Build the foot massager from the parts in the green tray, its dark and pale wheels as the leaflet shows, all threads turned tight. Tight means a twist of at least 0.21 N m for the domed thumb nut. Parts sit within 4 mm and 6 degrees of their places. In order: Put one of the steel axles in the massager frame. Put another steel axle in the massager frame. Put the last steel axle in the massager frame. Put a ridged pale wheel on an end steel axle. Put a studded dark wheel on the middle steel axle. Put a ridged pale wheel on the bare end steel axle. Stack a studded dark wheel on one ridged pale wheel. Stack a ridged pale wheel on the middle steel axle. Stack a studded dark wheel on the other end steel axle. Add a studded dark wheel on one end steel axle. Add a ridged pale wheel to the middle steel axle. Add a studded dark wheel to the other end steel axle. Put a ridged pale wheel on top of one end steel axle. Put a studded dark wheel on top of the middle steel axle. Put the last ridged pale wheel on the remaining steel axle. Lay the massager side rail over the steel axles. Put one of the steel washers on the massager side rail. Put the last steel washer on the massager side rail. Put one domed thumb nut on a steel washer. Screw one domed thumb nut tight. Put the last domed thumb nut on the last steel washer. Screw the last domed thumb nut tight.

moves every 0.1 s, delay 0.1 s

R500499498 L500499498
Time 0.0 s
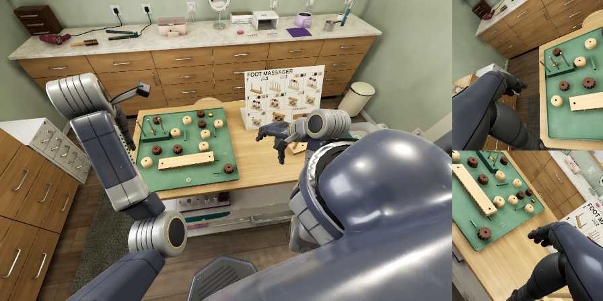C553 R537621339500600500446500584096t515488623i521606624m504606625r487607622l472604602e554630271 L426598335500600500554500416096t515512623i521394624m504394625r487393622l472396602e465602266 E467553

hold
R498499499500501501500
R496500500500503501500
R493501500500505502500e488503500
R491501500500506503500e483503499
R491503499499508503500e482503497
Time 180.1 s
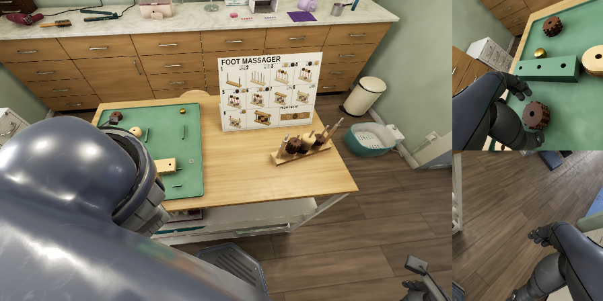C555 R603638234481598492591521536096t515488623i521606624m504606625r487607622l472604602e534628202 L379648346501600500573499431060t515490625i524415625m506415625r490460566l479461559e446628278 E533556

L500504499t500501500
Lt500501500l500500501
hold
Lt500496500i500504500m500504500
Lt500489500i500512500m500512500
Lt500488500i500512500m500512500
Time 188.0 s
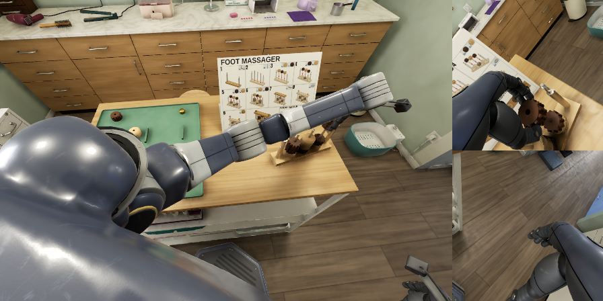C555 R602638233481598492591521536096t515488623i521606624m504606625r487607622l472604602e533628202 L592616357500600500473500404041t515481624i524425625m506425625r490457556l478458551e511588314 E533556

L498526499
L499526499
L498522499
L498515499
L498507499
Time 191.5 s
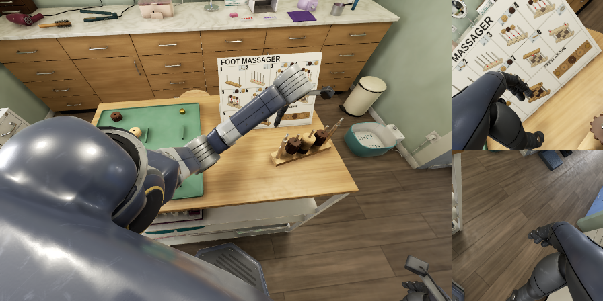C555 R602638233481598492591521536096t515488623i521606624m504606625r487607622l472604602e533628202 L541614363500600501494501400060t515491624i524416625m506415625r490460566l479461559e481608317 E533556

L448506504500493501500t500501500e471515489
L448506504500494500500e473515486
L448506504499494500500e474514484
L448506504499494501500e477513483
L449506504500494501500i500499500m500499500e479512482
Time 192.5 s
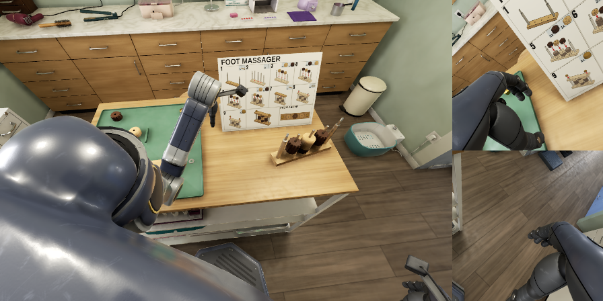C555 R603638233481598492591521536096t515488623i521606624m504606625r487607622l472604602e534628202 L483621368500600500518500402061t515491624i524415625m506414625r490460566l479461559e454623298 E533556

L449507504500494500500
L449507504500494501500
L448507503500494501500t500501500m500499500
L449507503501493500500
L449507504501493500500e490500493
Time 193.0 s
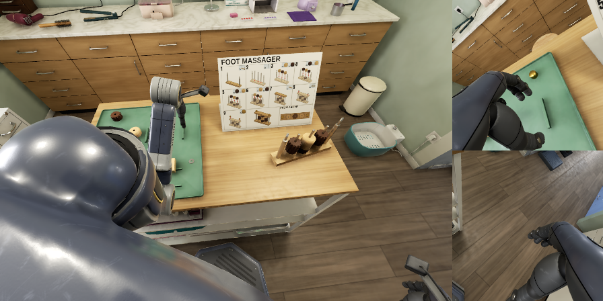C555 R603638233481598492591521536096t515488623i521606624m504606625r487607622l472604602e534628202 L454625371500600500529500404063t515492624i524414625m506414625r490460566l479461559e450626290 E533556

L449508503500494501500
L449508503500494501500i500499500
L449509503500494500500
L450510503500494500500
L450511503501494500500
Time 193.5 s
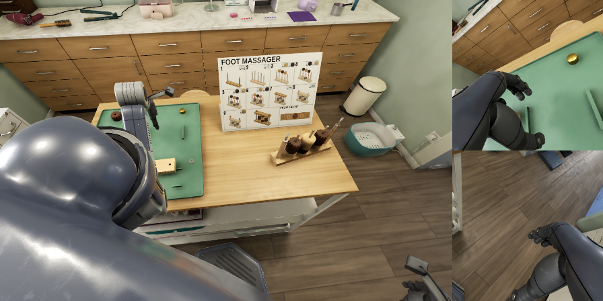C555 R603638233481598492591521536096t515488623i521606624m504606625r487607622l472604602e534628202 L425630373500600499540499408064t515493624i524413625m506414625r490460566l479461559e445625288 E533556

L451513504501494501500t500501500m500499500
L455516503500494501500
L462517502500495500500
L474513501501496500500
L484508500
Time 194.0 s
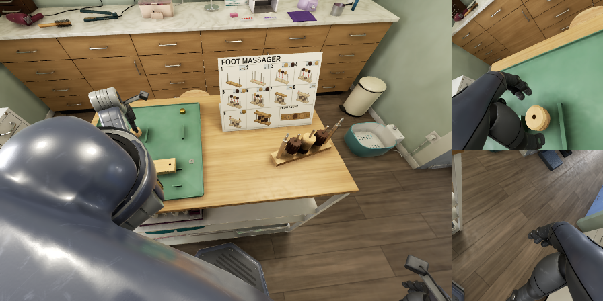C555 R603638233481598492591521536096t515488623i521606624m504606625r487607622l472604602e534629202 L401639375501600499550499413065t515493624i524413625m506413625r490460566l479461559e440623289 E533556

L493503499
hold
hold
hold
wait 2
L502499498
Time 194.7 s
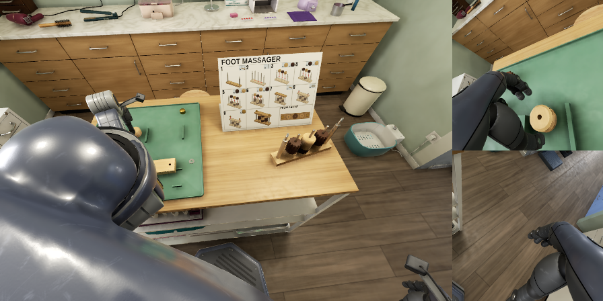C555 R603638233481598492591521536096t515488623i521606624m504606625r487607622l472604602e534629202 L398641375500600500550500414065t515493624i524413625m506413625r490460566l479461559e440623289 E533556

hold
hold
hold
L500503498m500501500e498500497
L500507498t500499500m500500501
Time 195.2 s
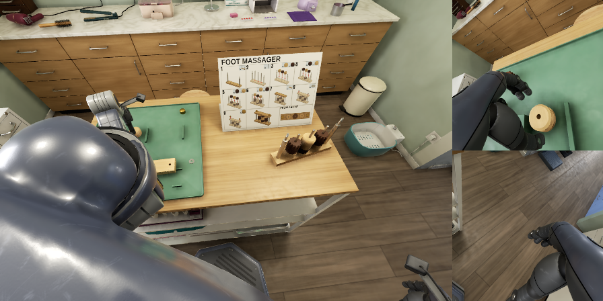C555 R603638233481598492591521536096t515488623i521606624m504606625r487607622l472604602e534629202 L399641375500600500550500414065t515493624i524413625m506413625r490460566l479461559e440623289 E533556

L500514498t500494500i499502500m500502500
L500518499t500497500m500502500
L500515499t500495500i500503500m500503500
L501510499t500501500i500501500m500501500
hold
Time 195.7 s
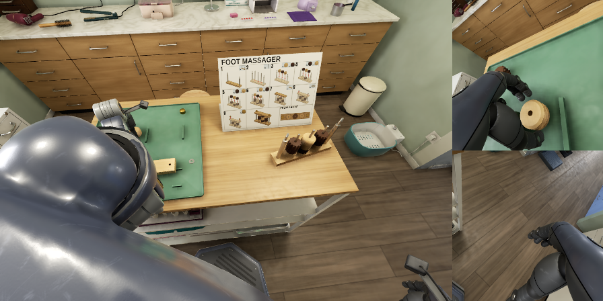C555 R603638233481598492591521536096t515488623i521606624m504606625r487607622l472604602e534628202 L399648375500600500550500414059t515490624i523415625m506415625r490460566l479461559e441625286 E533556

hold
L500499499
Lt500491500i500508500m500508500
Lt500488500i500512500m500512500
Lt500488500i500512500m500512500
Lt500498500i500501500m500501500
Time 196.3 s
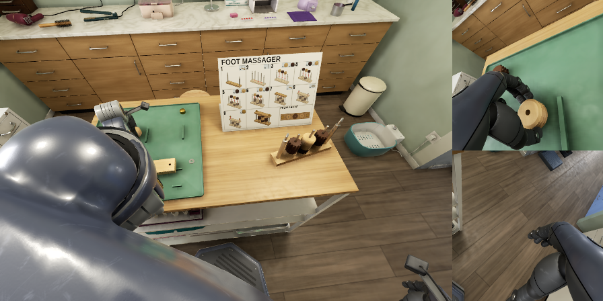C555 R603638233481598492591521536096t515488623i521606624m504606625r487607622l472604602e534628202 L399650375500600500550500414043t515482624i524424626m506424625r490460566l479461559e442625286 E533556

Lt501494499i500500499m500501499r500500499l500500499
Lt501489498i499502499m500503498r500500497l500500497
Li499504499
Lt500490499i499507500m500507499r500500497
Lr500500497l501499498
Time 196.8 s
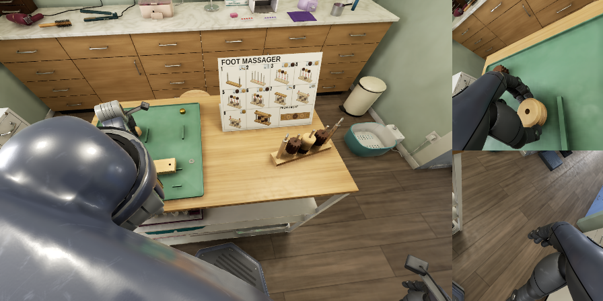C555 R603638233481598492591521536096t515488623i521606624m504606625r487607622l472604602e534628202 L399650375500600500550500414041t515480624i523424625m506424625r490460563l479460557e442625286 E533556

Ll501499498
Li500505499r500500497l500499498
L500495498
L500489498t501489498r500499497l500500498
L506482498
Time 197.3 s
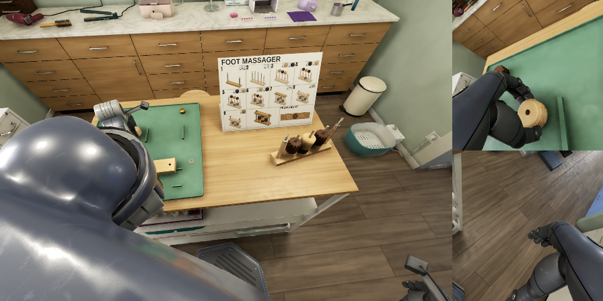C555 R603638233481598492591521536096t515488623i521606624m504606625r487607622l472604602e534628202 L399648375500600500550500414041t515481625i524426625m506425625r490460559l479459554e442625286 E533556

L517474497500502500500m500505499l500499498
L529472495500505500500r499499498l500499498
L540474494500506500500
L547479494500507500500
L548482493500507500500r500498499
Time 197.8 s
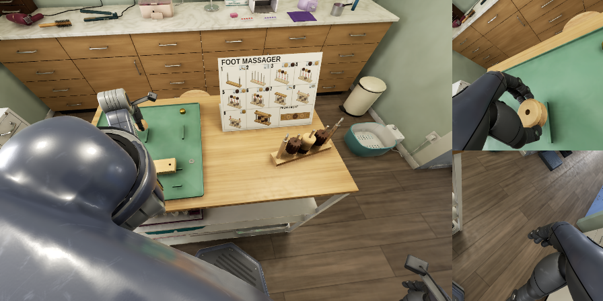C555 R603638233481598492591521536096t515488623i521606624m504606625r487607622l472604602e534628202 L414635374500600500544500410041t515481624i524425625m507425625r490458556l478458551e443625287 E533556

L549485493499507500500e506502498
L549486493499507500500e504501500
L549487493500507499500
L550487493500507499500
L550488493500507500500
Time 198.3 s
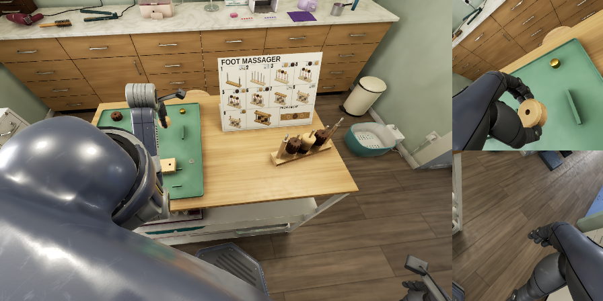C555 R603638233481598492591521536096t515488623i521606624m504606625r487607622l472604602e534628202 L441628370500600500532500405041t515481624i524425625m507425625r490457556l478458551e448627286 E533556

L550488493500507500500
L550488493499507500500
L550488493499507500500
L549489493500507499500e503495516
L550489493500508499500
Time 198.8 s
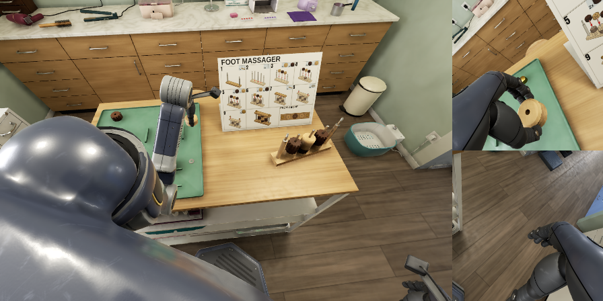C555 R603638233481598492591521536096t515488623i521606624m504606625r487607622l472604602e533628202 L469621367499600500519500402041t515481624i524425625m507425625r490457556l478458551e451626291 E533556

L550489493500507500500
L550489493500507500500
L550488493500507499500
L549488493500507499500
L549489492500507500500
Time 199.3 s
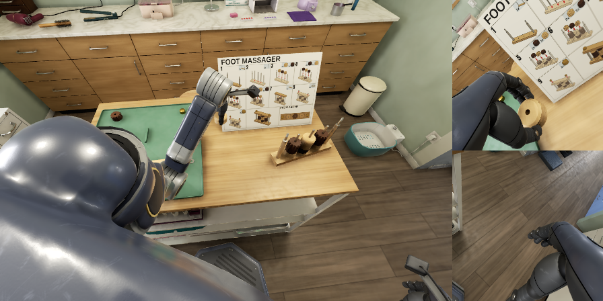C555 R603638233481598492591521536096t515488623i521606624m504606625r487607622l472604602e533628202 L497615364500600500505500400041t515481624i524425625m507425625r490457556l478458551e456621302 E533556

L550489492500507500500e520485523
L550489492500507499500
L549489491500507499500
L549489490500507500500
L549489490500507500500
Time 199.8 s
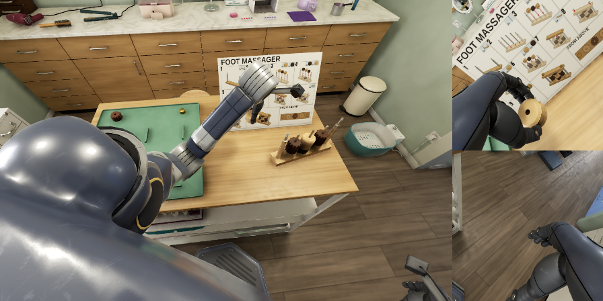C555 R602638233481598492591521536096t515488623i521606624m504606625r487607622l472604602e533628202 L525610360499600500492500400041t515481624i524425625m507425625r490457556l478458551e469613314 E533556

L549489489500508499500
L549490488500507499500e528482509
L547493488500507499500
L543498488500507499500
L534501489500505499500
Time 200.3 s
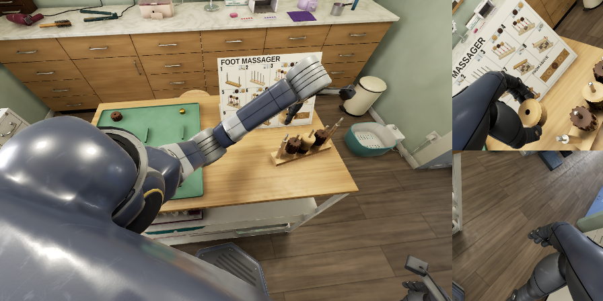C555 R602638233481598492591521536096t515488623i521606624m504606625r487607622l472604602e533628202 L553605354499600500478499403041t515481624i524425625m507425625r490457556l478458551e485603320 E533556

L522501493501503499500
L511501496
L503500498500501500500
hold
hold
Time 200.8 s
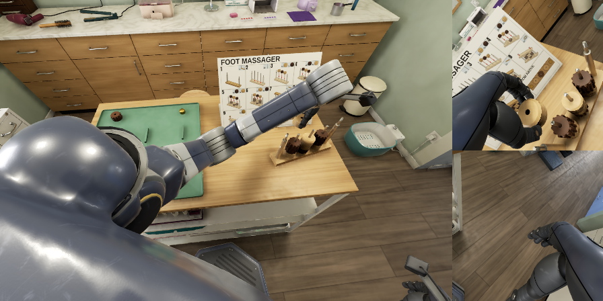C555 R602638233481598492591521536096t515488623i521606624m504606625r487607622l472604602e533628202 L562606351499600500473500404041t515481624i524425625m507425625r490457556l478458551e492601319 E533556

hold
hold
hold
L498500500
L497500500
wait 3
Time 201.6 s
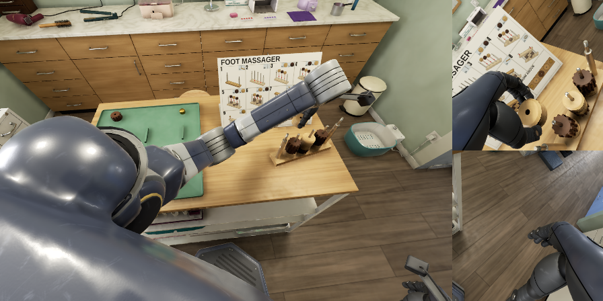C555 R602638233481598492591521536096t515488623i521606624m504606625r487607622l472604602e533628202 L561606351499600500473500404041t515481624i524425625m507425625r490457556l478458551e491601319 E533556

L501504496
L503509492
L504512489
L505513489
L503513493
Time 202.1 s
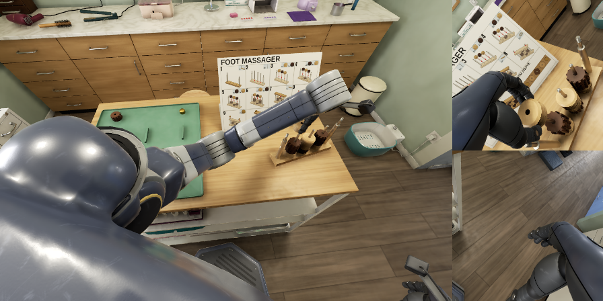C555 R602638233481598492591521536096t515488623i521606624m504606625r487607622l472604602e533628202 L563611348499600500473500404041t515481624i524425625m507425625r490457556l478458551e491603317 E533556

L501510497
L499509498
L499510499
L499515500
L499520500
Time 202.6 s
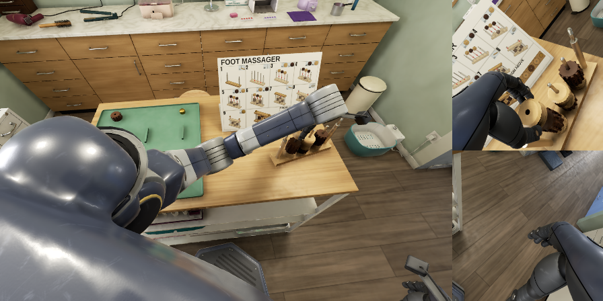C555 R602638233481598492591521536096t515488623i521606624m504606625r487607622l472604602e533628202 L564617347499600500473500404041t515481624i524425625m507425625r490457556l478458551e490606314 E533556

L499518500
L499514499
L499507499
hold
hold
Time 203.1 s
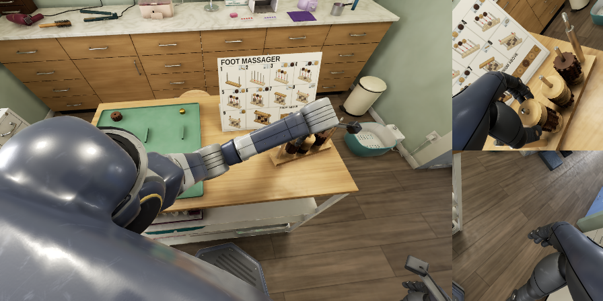C555 R602638233481598492591521536096t515488623i521606624m504606625r487607622l472604602e533628202 L564625347499600500473500404041t515481624i524425625m507425625r490457556l478458551e488610312 E533556

Lt500492499i500504500m500504499
Lt500497500i500501500m500502500
Lt500501500i500499500m500499500
Lt500502500i500498500m500498500
Lt500503500i500497500m500496500
Lt500504500i500496500m500496500
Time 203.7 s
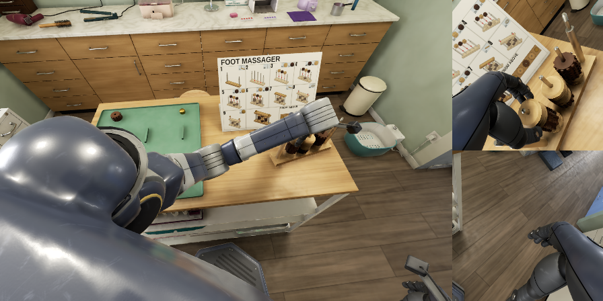C555 R602638233481598492591521536096t515488623i521606624m504606625r487607622l472604602e533628202 L564625347499600500473500404045t515483625i524424626m507423626r490457556l478458551e488610312 E533556

Lt500507500i500493500m500494500r500502504l500502504
Lt500505500l500501503
Lr500502507l501502506
Lr500500504
Lr500500502l500500503
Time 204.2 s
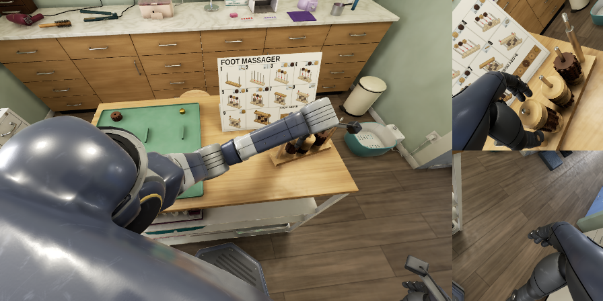C555 R602638233481598492591521536096t515488623i521606624m504606625r487607622l472604602e533628202 L564625347499600500473500404057t515489625i524417626m507417626r490459560l478460555e488610312 E533556

L499493499r500500502l500500502e501496505
L498485500r500500502l500500502e503493507
L491474502500498500500e504490509
L483465505500496500500r500500502
L470470510500494500500
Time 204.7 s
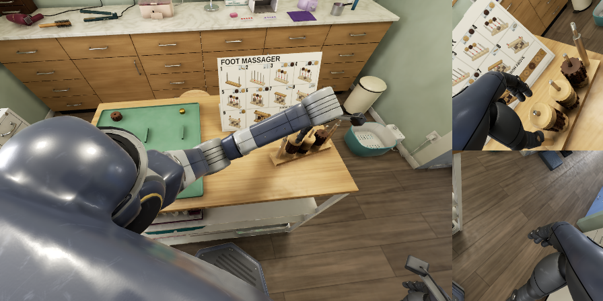C555 R602638233481598492591521536096t515488623i521606624m504606625r487607622l472604602e533628202 L561616348499600500475500403058t515490625i524416626m507416626r490459564l478461559e488607314 E533556

L458480515500494500500r500501501
L451490517500494500500
L449497517500493500500t500501500
L450501516500493500500e470510498
L450503515500494500500i500499500m500499500
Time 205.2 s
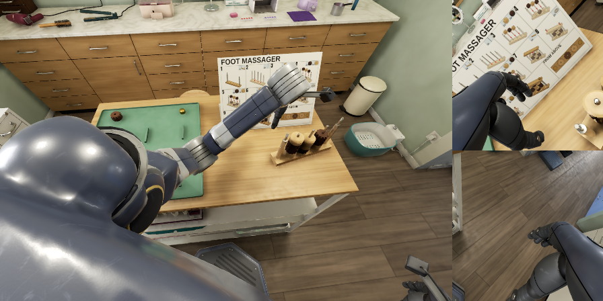C555 R602638233481598492591521536096t515488623i521606624m504606625r487607622l472604602e533628202 L537609356500600500488500401058t515490625i524416626m507416626r490460566l478461559e479609317 E533556

L450505515500494501500
L449505514500494501500
L449506513500494500500
L449506513500493500500t500501500
L450506513500493500500e477508488
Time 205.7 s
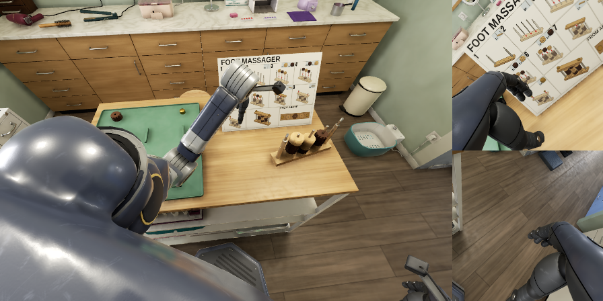C555 R602638233481598492591521536096t515488623i521606624m504606625r487607622l472604602e533628202 L512612364500600500498500400059t515490625i524416626m507416626r490460566l478461559e463616311 E533556

L450506513500494500500
L449507513500494501500
L449507512500493501500i500499500m500499500
L450506512500493500500
L450507512500494500500
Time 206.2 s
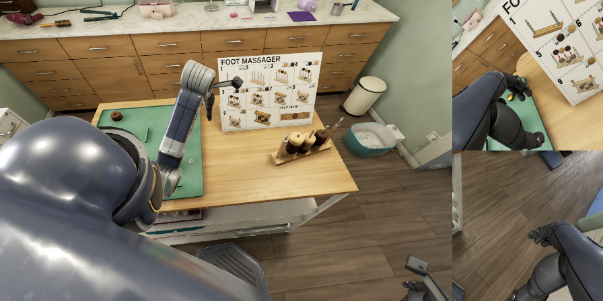C555 R602638233481598492591521536096t515488623i521606624m504606625r487607622l472604602e533628202 L481616372500600500512500401061t515491625i524415626m507415626r490460566l478461559e453620303 E533556

L449507511501494501500
L449507511501494501500t500501500e486501492
L450507512500494500500e486499495
L450506512500493500500e488498497
L450507511501493500500
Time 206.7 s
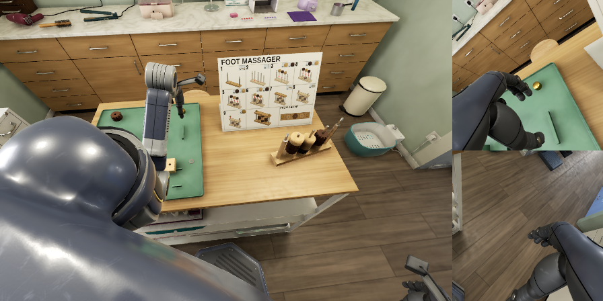C555 R603638233481598492591521536096t515488623i521606624m504606625r487607622l472604602e534628202 L455620379500600500522499403061t515492625i524415626m507415626r490460566l478461559e446621298 E533556

L449507511501494500500i500499500m500499500
L450507511500494501500
L450507512500493501500
L450508511501493500500
L450507511501494500500t500501500
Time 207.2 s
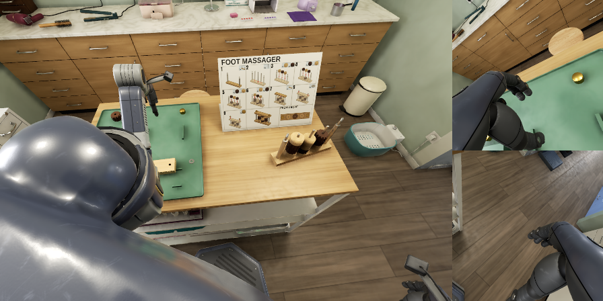C555 R603638233481598492591521536096t515488623i521606624m504606625r487607622l472604602e534628202 L427624386500600499535499406063t515492625i524414626m507414626r490460566l478461559e440619299 E533556

L450508511500494501500e483490506
L450509511500493501500i499499500m500499500
L450509511501493500500
L451510511501494500500
L452512511501494501500
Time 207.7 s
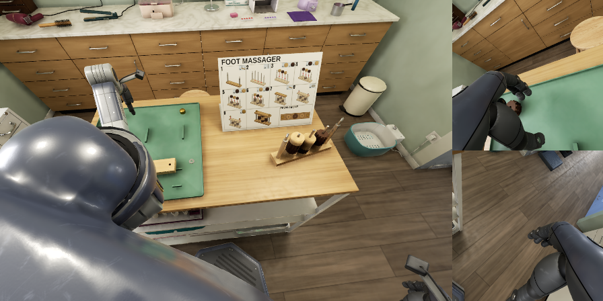C555 R603638233481598492591521536096t515488623i521606624m504606625r487607622l472604602e534628202 L399630392501600499546499411064t515493625i523413626m507413626r490460566l478461559e431613303 E533556

L453514511501494501500t500501500
L456516510501494501500
L462517509501494501500
L474513506501496501500
L485507503501498501500
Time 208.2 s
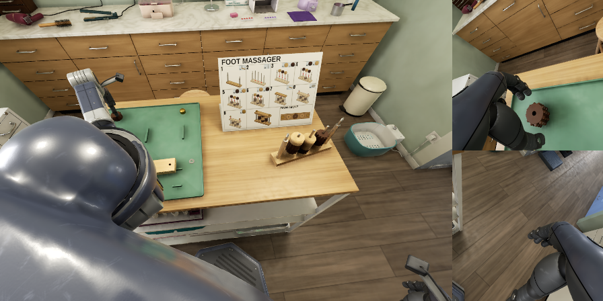C555 R603638233481598492591521536096t515488623i521606624m504606625r487607622l472604602e534629202 L373639398501600500556499417065t515493625i523413626m507413626r490460566l478461559e424603310 E533556

L494503501
hold
hold
hold
hold
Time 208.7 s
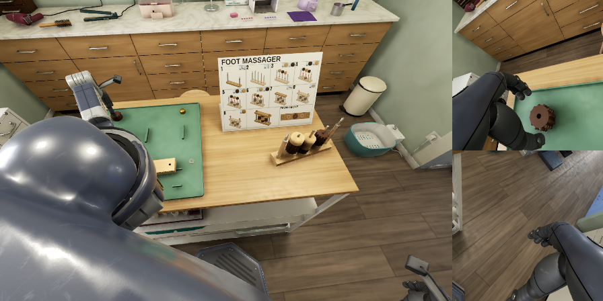C555 R603638233481598492591521536096t515488623i521606624m504606625r487607622l472604602e534629202 L369641400500600500557500418065t515493625i523413626m507413626r490460566l478461559e423600311 E533556

L501498499
L502498499
hold
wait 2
L500502498
L500507498t500498500i500502500m500502500
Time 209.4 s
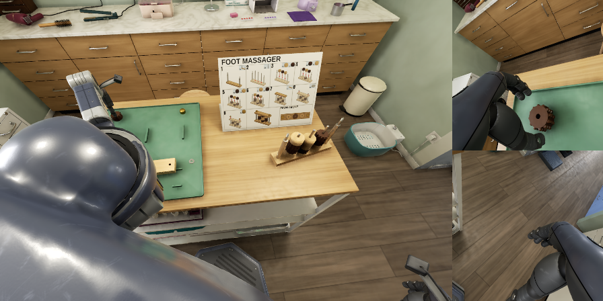C555 R603638233481598492591521536096t515488623i521606624m504606625r487607622l472604602e534629202 L370641400500600500557500418065t515493625i523413626m507413626r490460566l478461559e423600311 E533556

L500514498t501496500i500501500
L500518499t500498500i500502500m500502500
L500515499t500497500m500502500
L500509498t500493500i500504500m500504499r500500498l501500498
L500504498500499500500t500501500i500501500m500501500r500500501l501500500
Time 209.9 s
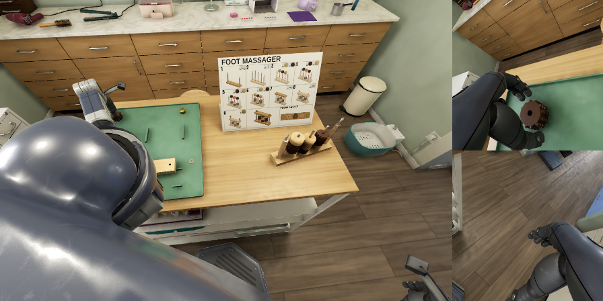C555 R603638233481598492591521536096t515488623i521606624m504606625r487607622l472604602e534629202 L369648400500600500557500418060t515491625i523415626m507415626r490460566l478461559e424601311 E533556

Lt500502500m500499500r500500501l500500501
hold
Lt500496500i500504500m500505500
Lt500489500i500511500m500512500
Lt500489500i500511500m500512500
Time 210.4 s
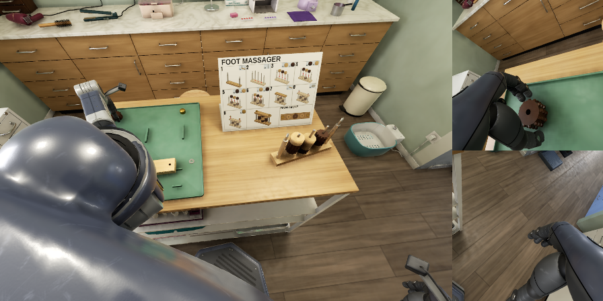C555 R603638233481598492591521536096t515488623i521606624m504606625r487607622l472604602e534629202 L369650400500600500558500418054t515488625i523418626m507419625r490460566l478461560e424601311 E533556

Lt500499500i501500500m500501500
Lt500496499i500501499m499501499r500500499l501500499
Lt501491498i500503499m499503498r500500497l501500497
Lt501488498i499507499m500507498
Lm500506499r500500497l501500497
Lm500506499r500500497l501500497
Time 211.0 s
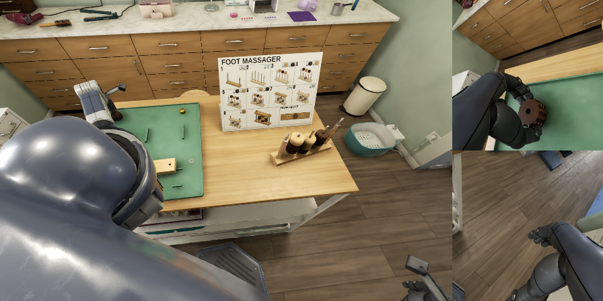C555 R603638233481598492591521536096t515488623i521606624m504606625r487607622l472604602e534629202 L369650399500600500558500418041t515481624i524424625m506425625r490460564l479461558e424602311 E533556

Lt500489498r500500497
Lr500500497l500500498
L501497499r500500497l500500498
L501492499
L502486498500501500500i500506499r500499498l500499498
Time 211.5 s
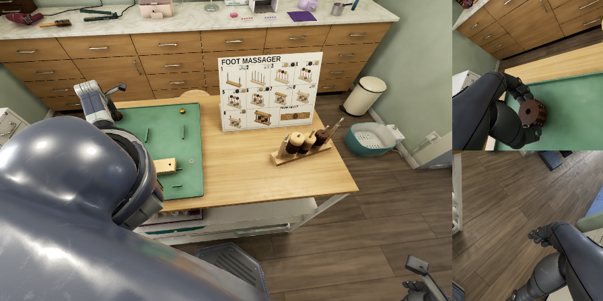C555 R603638233481598492591521536096t515488623i521606624m504606625r487607622l472604602e534629202 L369650400500600500558500418041t515481624i523425625m506426625r490460560l479461554e424602311 E533556

L511477496500502500500
L523472494500503500500e503510491
L535472492500505500500r499499499l500499499
L543476490500506500500
L547480489500506499500
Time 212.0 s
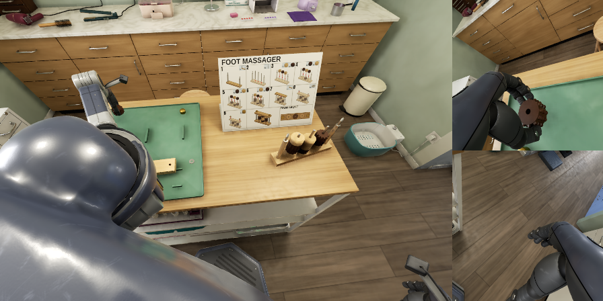C555 R603638233481598492591521536096t515488623i521606624m504606625r487607622l472604602e534628202 L379638398500600500554501416040t514481624i524425625m506426625r490459558l479459552e426606307 E533556

L549483488499506499500r500499499l500499499
L549485488499506500500
L550486489500506500500
L550487489500506499500
L550488488499506499500
